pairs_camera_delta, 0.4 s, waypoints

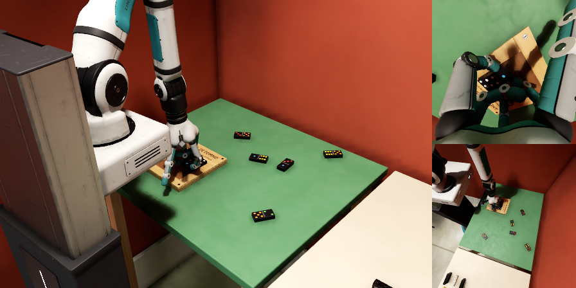R -86 61 1292, 15 87 48, -69 -25 67, 27, tips 0 -26 139, 113 -36 129, 11 16 132, -11 16 132, 20 7 93. Base. Camera 1535, -3 -85 -53

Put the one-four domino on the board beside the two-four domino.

position x=+0 y=+8 z=+4 rotation rx=+0.0 ry=-0.1 rz=+0.0 grip=-3 thumb thumb_x=+0 thumb_y=+2 thumb_z=-1 index index_x=-1 index_y=+0 index_z=+1 middle middle_x=+0 middle_y=-2 middle_z=-1 ring ring_x=+1 ring_y=-1 ring_z=-1 little little_x=+0 little_y=+0 little_z=+0 | base forward=+0 left=+0 turn_left=+0.0
